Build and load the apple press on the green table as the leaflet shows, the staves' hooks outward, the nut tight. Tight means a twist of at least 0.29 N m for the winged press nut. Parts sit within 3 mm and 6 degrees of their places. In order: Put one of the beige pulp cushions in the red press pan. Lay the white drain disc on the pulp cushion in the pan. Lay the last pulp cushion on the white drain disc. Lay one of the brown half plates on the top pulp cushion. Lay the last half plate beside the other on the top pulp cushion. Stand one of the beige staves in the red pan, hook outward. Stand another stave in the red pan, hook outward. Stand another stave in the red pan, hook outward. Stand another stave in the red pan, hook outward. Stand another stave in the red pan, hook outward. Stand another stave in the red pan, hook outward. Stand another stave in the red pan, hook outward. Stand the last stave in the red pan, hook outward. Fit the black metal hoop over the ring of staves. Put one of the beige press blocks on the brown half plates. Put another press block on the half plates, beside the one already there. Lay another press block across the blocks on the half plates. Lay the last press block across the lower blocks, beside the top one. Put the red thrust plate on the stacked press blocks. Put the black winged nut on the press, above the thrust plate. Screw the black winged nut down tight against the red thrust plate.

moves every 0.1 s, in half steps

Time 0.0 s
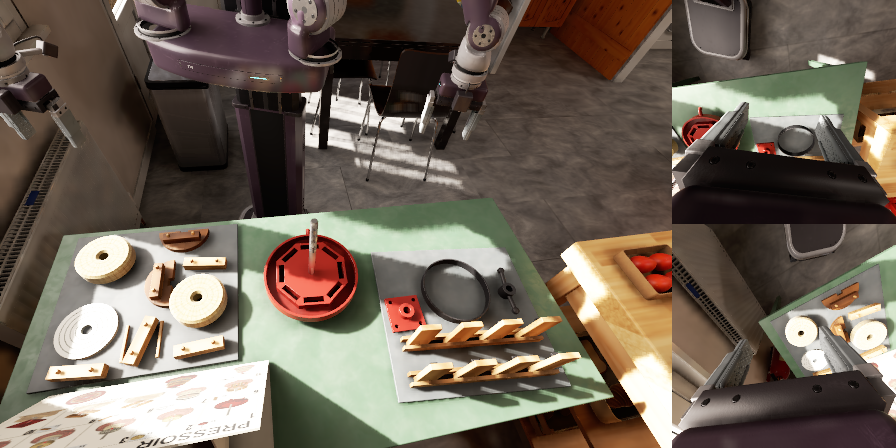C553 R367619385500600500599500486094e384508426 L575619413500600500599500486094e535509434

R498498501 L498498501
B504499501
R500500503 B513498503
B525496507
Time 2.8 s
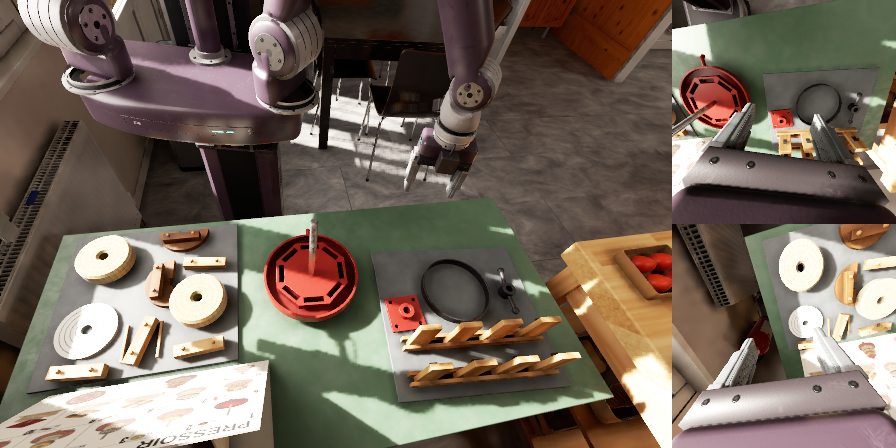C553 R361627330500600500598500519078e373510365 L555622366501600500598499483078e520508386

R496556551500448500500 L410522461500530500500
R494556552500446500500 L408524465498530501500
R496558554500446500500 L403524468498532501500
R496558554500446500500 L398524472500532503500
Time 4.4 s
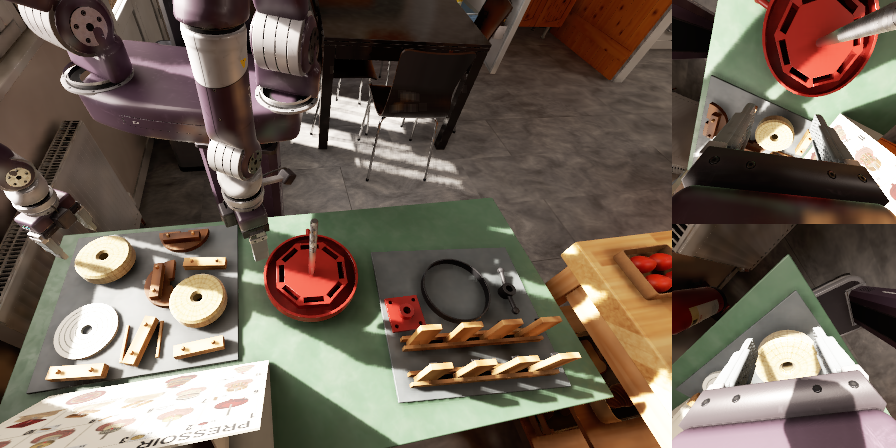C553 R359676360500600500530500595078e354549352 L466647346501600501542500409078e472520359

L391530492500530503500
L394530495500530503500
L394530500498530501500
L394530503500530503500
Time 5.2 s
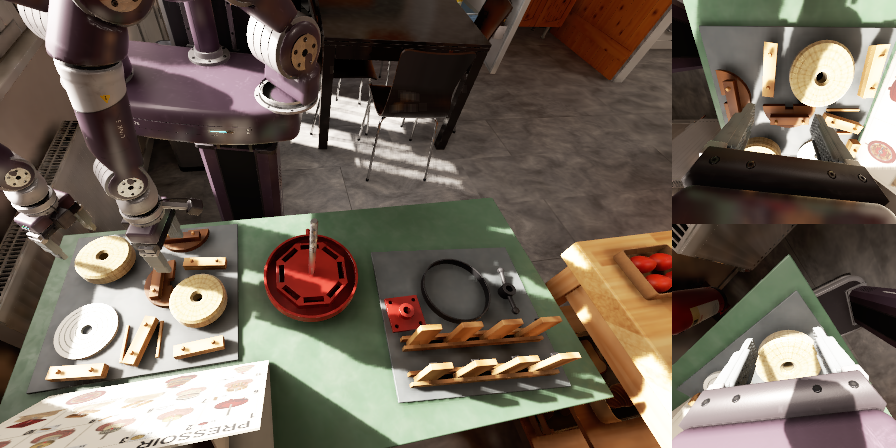C553 R359676360500600500530500595078e354549352 L420661346502600500497500400078e437536361

L395534507500528503500
L400534511501528504500
L408536512501526504500
L416536511500522503500
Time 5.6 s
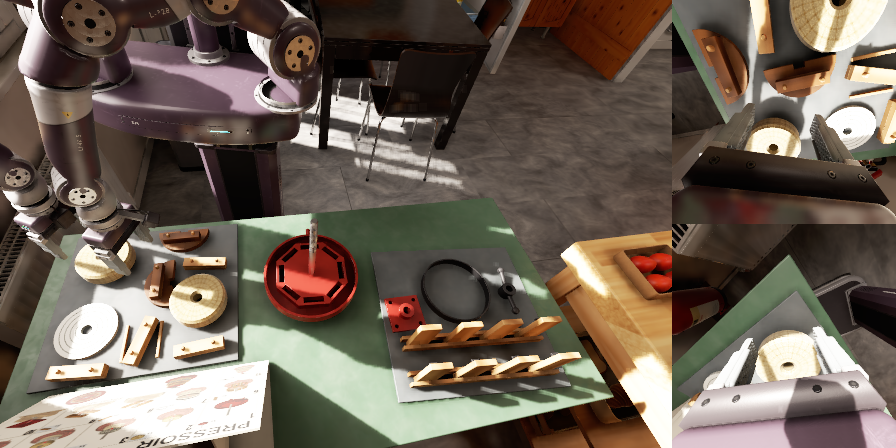C553 R359676360500600500530500595078e354549352 L398669348501600500477500403078e425548365

L434530510500518503500
L456526508500512503500
L478522507
L494516502
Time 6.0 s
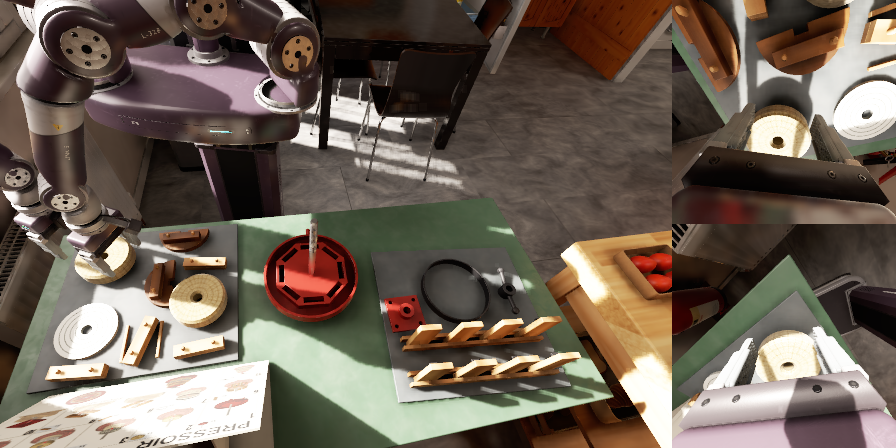C553 R359676360500600500530500595078e354549352 L390675349501600500470500405078e420557368

L500508500
L503502500
hold
hold
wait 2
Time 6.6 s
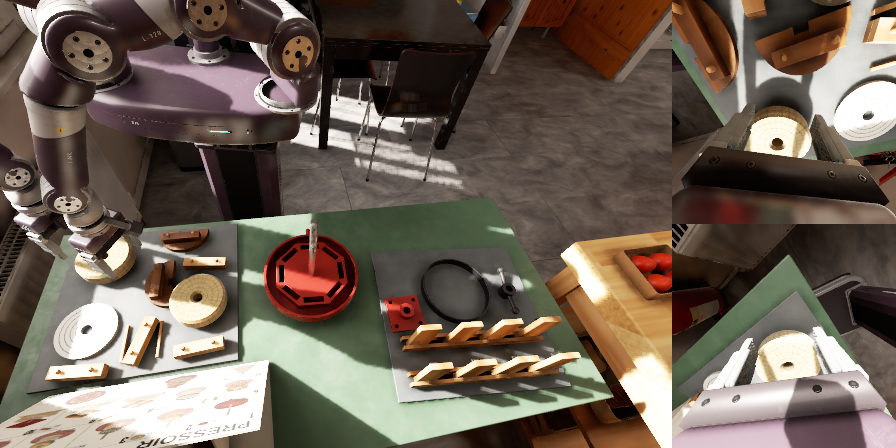C553 R359676360500600500530500595078e354549352 L390676349500600500470500405078e420558367

hold
R502496503 L502496503
hold
hold
hold
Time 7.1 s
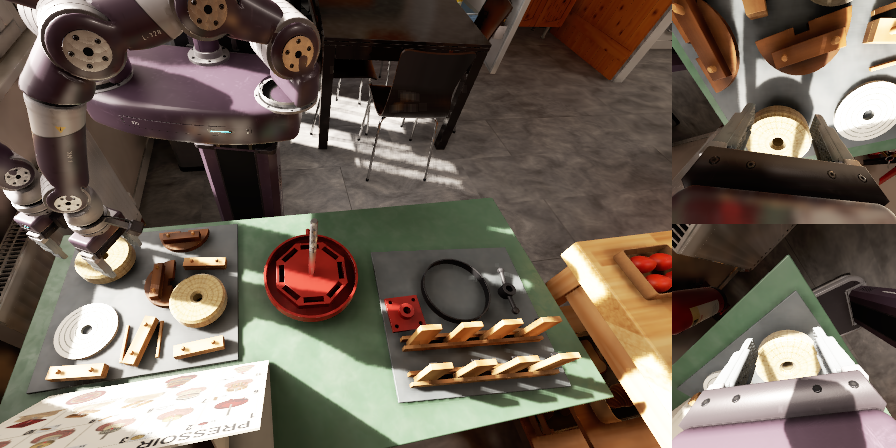C553 R359675360500600500530500595078e354549352 L390675349500600500470500405078e420557368

R500514500 L503516500500502500500
R498532497 L504532499
R496540498 L503540498
R496540501 L502542499
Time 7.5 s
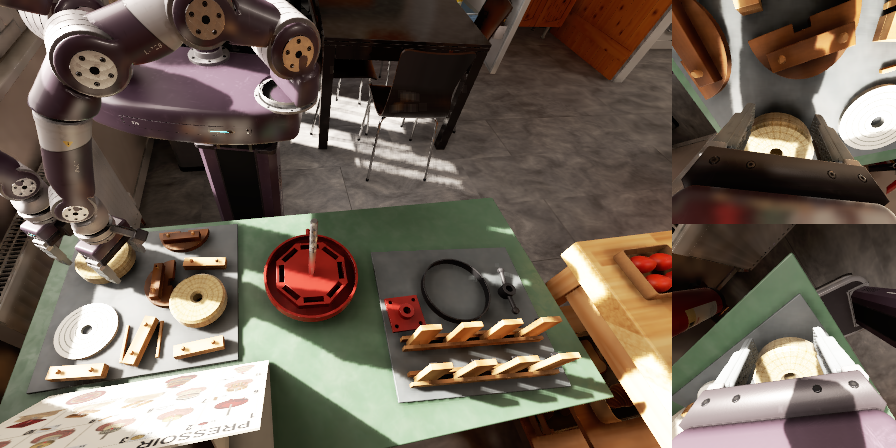C553 R358683360500600500530500595078e353555351 L390683349501600500469500405078e419563367

R498532501 L502532503
R501520502500500500489 L502518503498500501489
R506508501 L501506504
R509500498500500500480 L499500506500500500489
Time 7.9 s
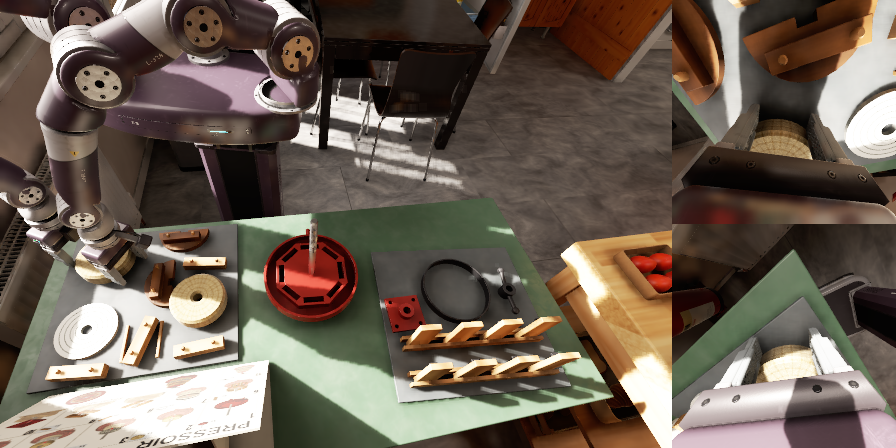C553 R358687360500600500530500595067e353561350 L390687349500600500469500405067e419568367

R509498498 L497498502
R507498500 L497498502
R507498500500500500500 L494498502
R509498498
L491498502
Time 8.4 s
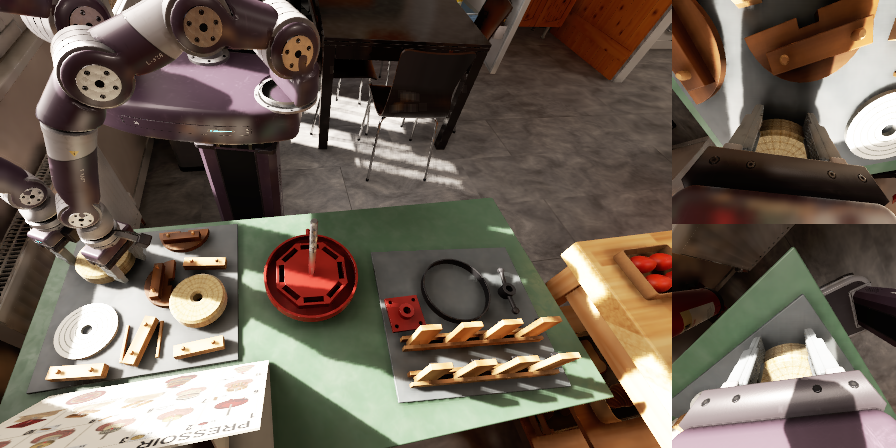C553 R359687359500600500531500595056e354561350 L390687349501600500470500405056e418568367

R509496498 L491496502
R509486498 L492486503
R509474498 L492472503
R507464500 L492462503
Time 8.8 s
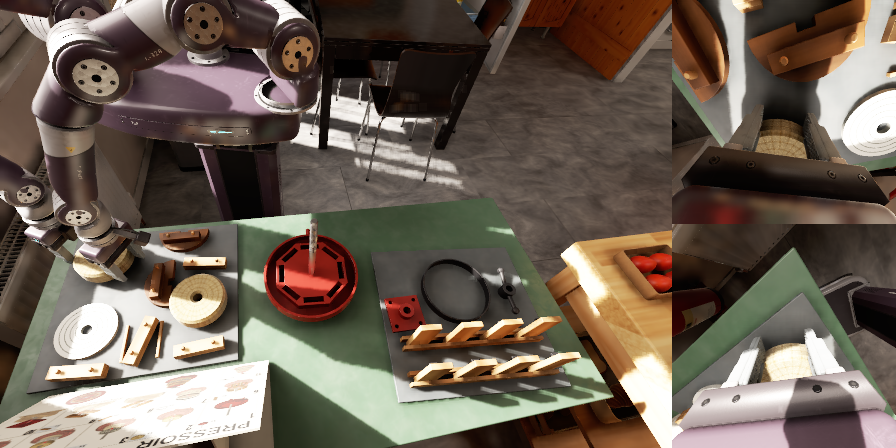C553 R359684359500600501530499595056e354558350 L390683349501600500470500404056e419566367

R507460500 L490458503
R507466500 L490464503
R507474500 L490472503
hold
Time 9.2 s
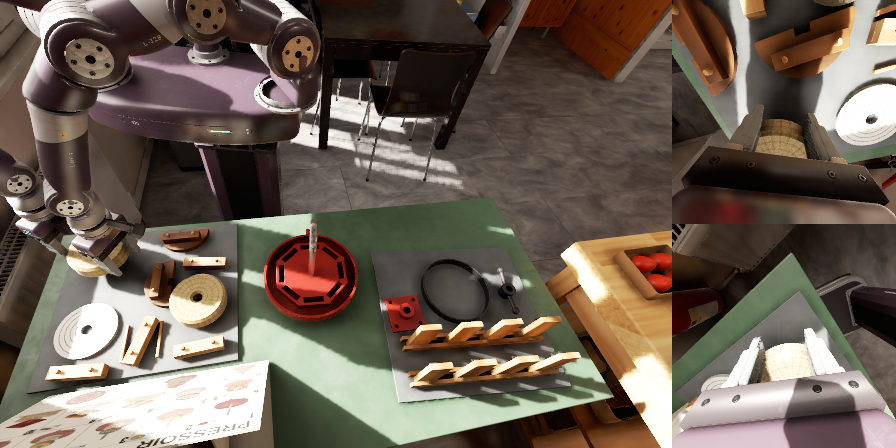C553 R359678359500600501531499595056e355552351 L390678349501600500470500405056e419560367

L491492502
hold
hold
R518488497499498498500 L502486503500500503500
R531478494499496498500 L515478504500498503500
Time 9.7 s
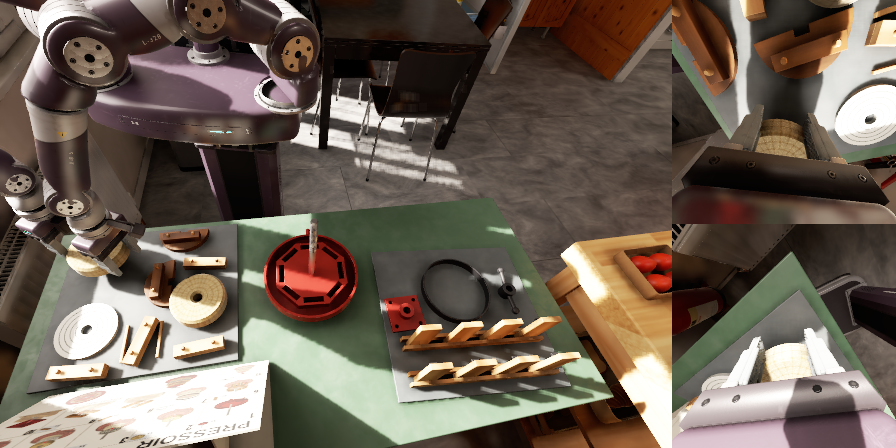C553 R360677359500600501530499595057e356551351 L391677349501600500471500404056e420558367

R544470492498494501500 L528470504500496503500
R554466489498492501500 L536466505500492503500
R565460486499488498500 L548458504500490503500
R574454484498488497500 L555454503498490501500
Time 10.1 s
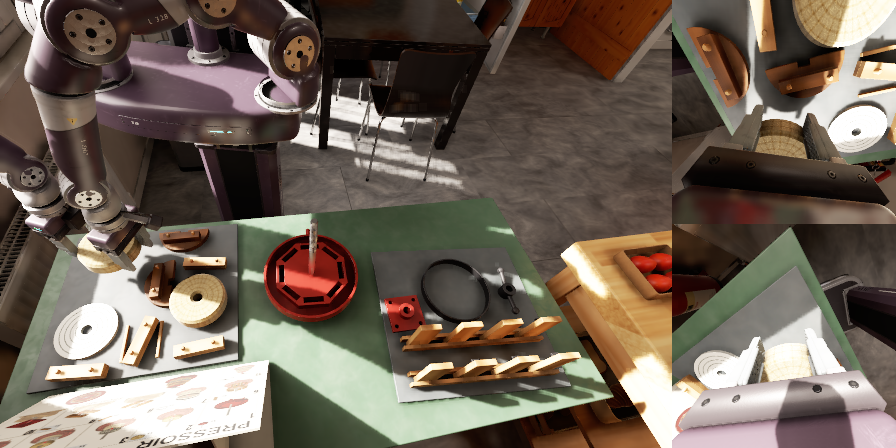C553 R370671357499600501523499597057e368544348 L402670349500600500477500403057e425549366

R576452485499488498500 L560454502500488500500
R577450482499486498500 L561456501500488500500
R577448479498486497500 L563452500500488500500
R579448478496486495500 L563448500500488500500
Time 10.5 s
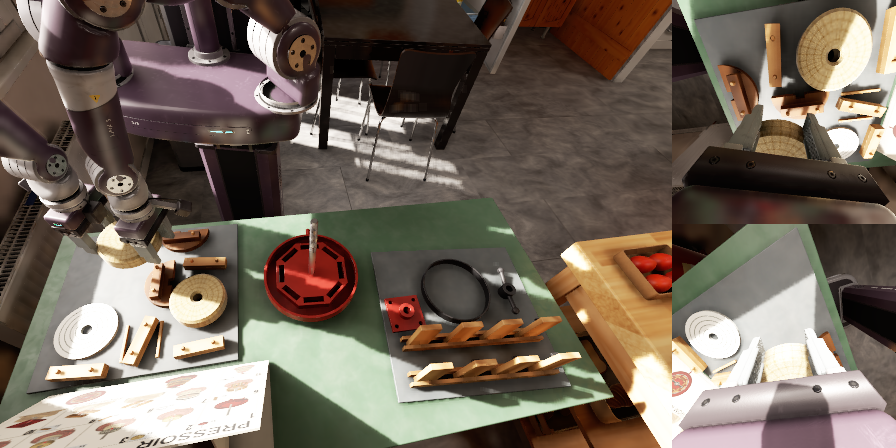C553 R385661353498600502513499599057e386534349 L418661350500600500488500401057e434537364

R579450478496486495500 L563448500500488500500
R580452477498486497500 L563450500500488500500
R580450479498486497500 L564452499501488502500
R578450481496488498500 L563454500501488502500
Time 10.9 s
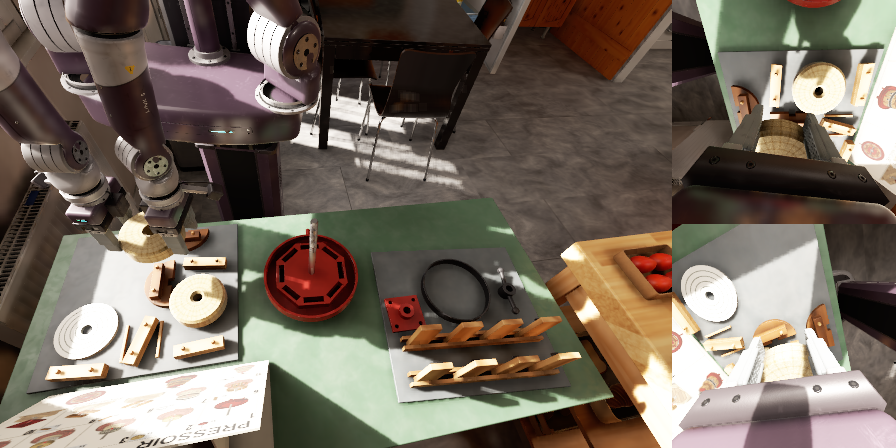C553 R399652350499600502503498600057e400524355 L432652350500600500497500400057e446526364

R579452482496486498500 L562456503500488500500
R581454481496486498500 L565458506502488499500
R584456484496486498500 L566460508502488499500
R586458485498486497500 L569460508502488499500
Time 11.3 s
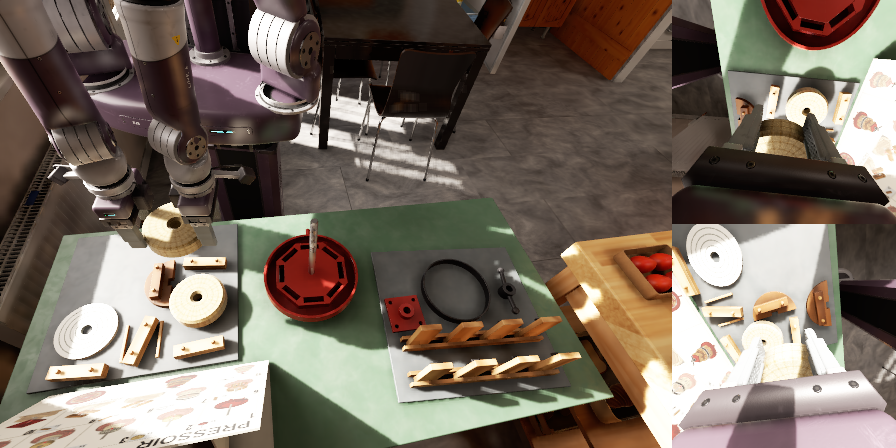C553 R417642347498600501491498600057e410517363 L449642350500600500510500400057e459517366

R588460483496486495500 L571460504499488498500
R588460483496488495500 L571460501499488498500
R589458488499488496500 L571458501500488500500
R588460491499486496500 L572460503500488500500
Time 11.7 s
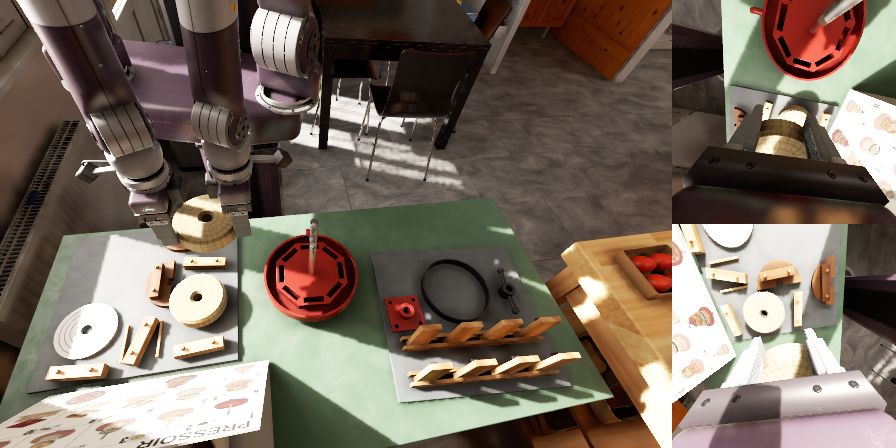C553 R432634344498600501481499598057e417514369 L464634350500600500520500402057e472509370

R590462492498486497500 L574462504500488500500
R591464494498486497500 L575462506499486498500
R589466495499484496500 L570466507500486497500
R589468498499484496500 L565470506502486499500
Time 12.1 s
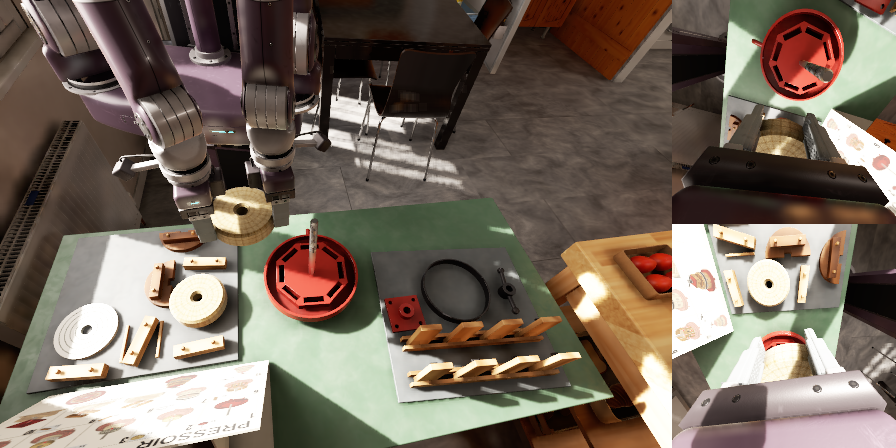C553 R450627342498600501470499595057e424514372 L482627352500600500530500405056e483503377

R590470497498484494500 L568472504500486500500
R593474497498484494500 L571474504499486498500
R590478499498484494500 L568480506502486499500
R586480500498486494500 L565484506502486499500
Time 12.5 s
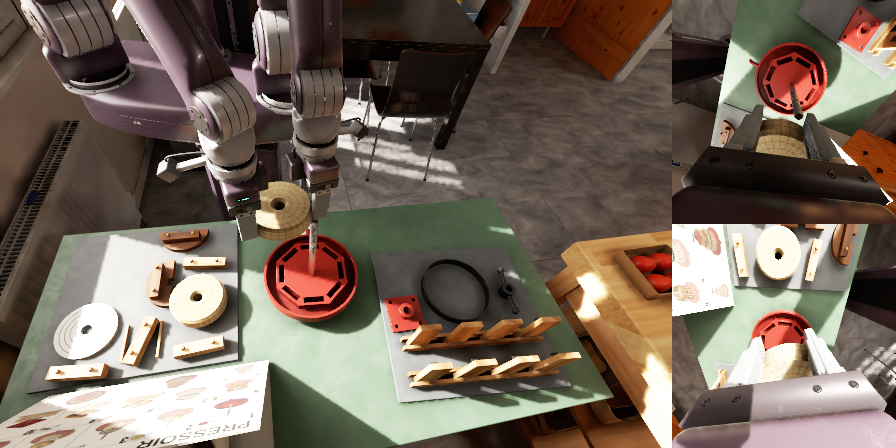C553 R470621340498600501459498591057e432517373 L500621354500600500541500409056e491501383

R576484500498488494500 L555488506500488500500
R564490502499488496500 L545494506500490500500
R552496503499490496500 L532502506502492499500
R539500505 L521506504502494499500
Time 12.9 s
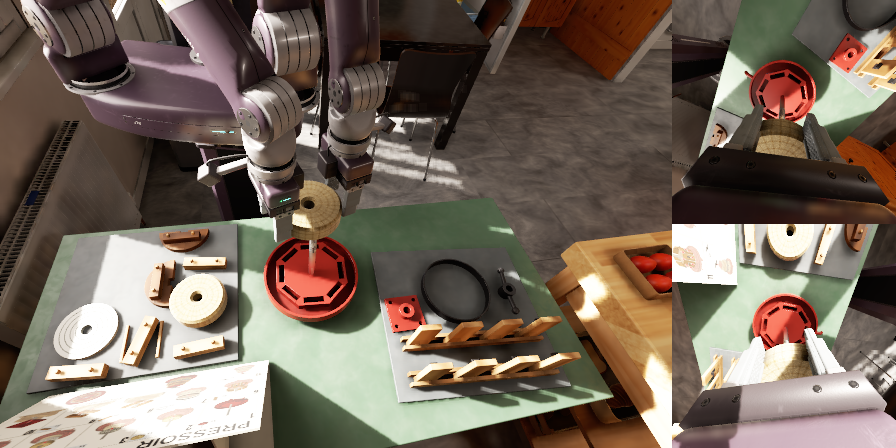C553 R483620339497600501452498588057e439523372 L512620355500600499548500412056e496501383

R525502506498496494500 L507506502
R514502505 L497506500
L493504500
hold
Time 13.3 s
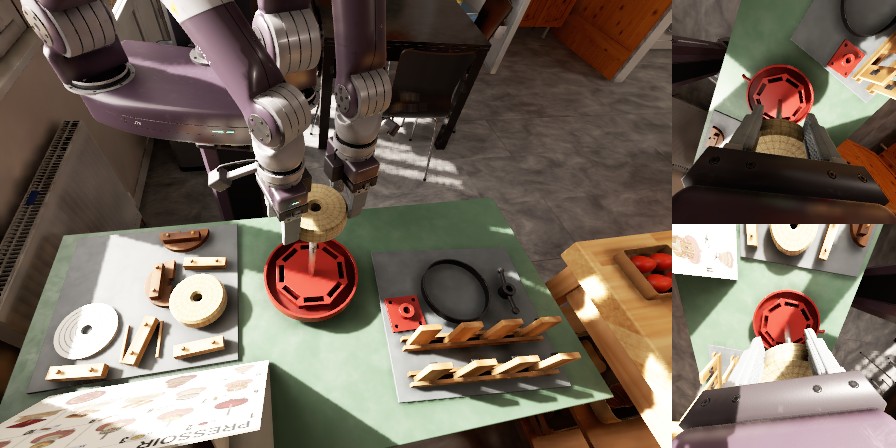C553 R485622339498600501451498587057e440525372 L514622355500600499549499413056e497502382

hold
R508494504 L492500499
R508498504 L490502497
R508502504 L490506497
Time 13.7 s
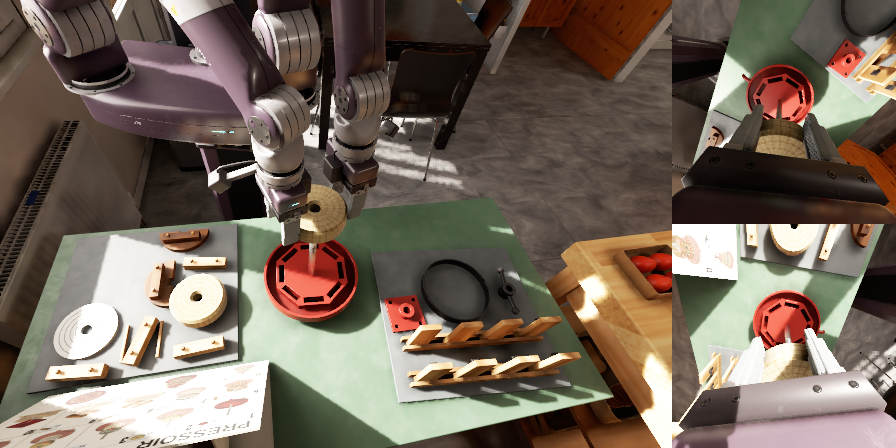C553 R485623339498600501451498587057e440525372 L514623355500600500549499413056e497502382

R508506507 L492510496
R508510507 L492512496
R508512507 L493514498
R508514507 L493516498
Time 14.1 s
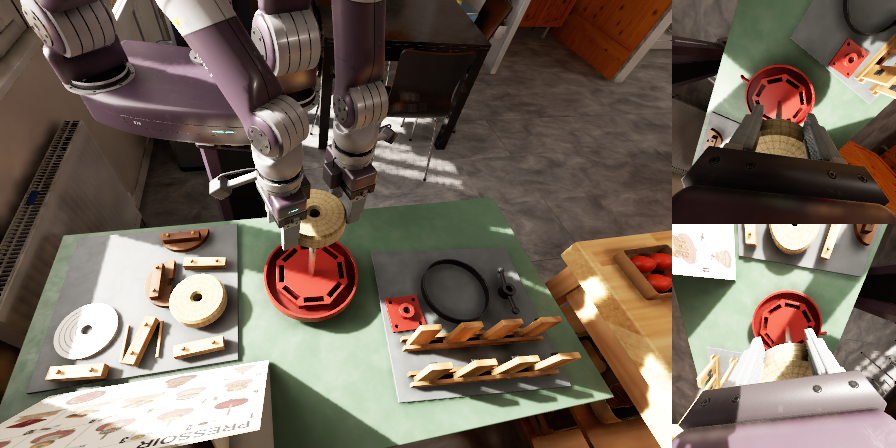C553 R485626339498600501452499587057e441527371 L514626355500600500549500413057e499504379

R508520507 L492522499
R509538506 L492540499
R511556504 L494556499
R511566504 L494568499
